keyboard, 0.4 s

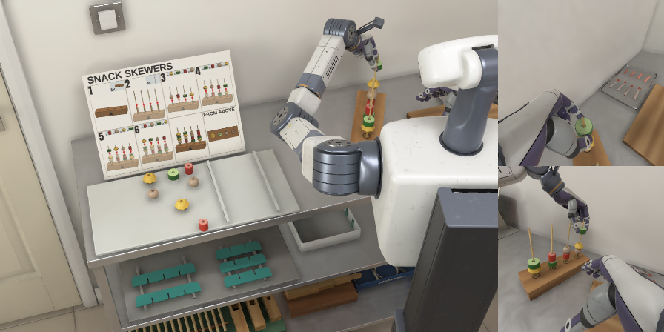R 497 1108 1365, -48 88 -2, -30 -14 94, 96, tips 15 -12 123, 21 106 124, 4 106 125, -13 107 122, -28 104 102. L 368 1077 1558, 49 86 -10, -21 1 -98, 15, tips 15 -26 124, 15 -68 125, 6 -45 64, -10 -42 57, -22 -41 52. Base. Camera 1261, -1 69 72, 100 1 0

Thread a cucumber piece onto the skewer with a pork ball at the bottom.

L> a2 f32 x15
